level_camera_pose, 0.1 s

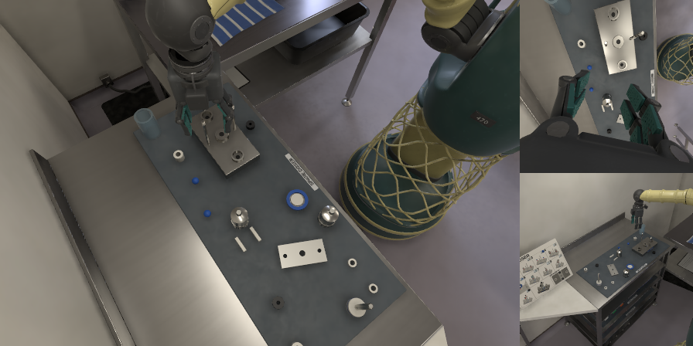R -97 498 351, 0 100 0, 100 0 9, 65. Camera 755, 1 90 43, 100 -2 0
R476624338500600500600500509065

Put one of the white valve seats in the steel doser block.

R468631341500600500598500520060
